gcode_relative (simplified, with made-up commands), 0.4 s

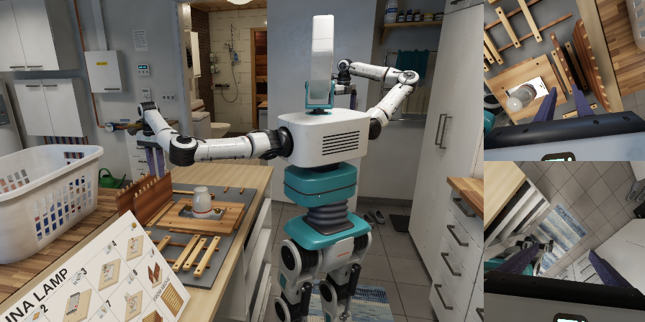R 350 -368 319, 0 0 -100, 0 -100 0, 128. L 322 602 198, 0 -1 -100, 80 60 -1, 38. Base. Camera -895 761 647, 86 -38 -33, -42 -91 -3

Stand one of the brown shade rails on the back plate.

T2 G91 G1 X12.5 Y17.0 Z-13.1 A-0.1 B0.0 C12.8 S38.1
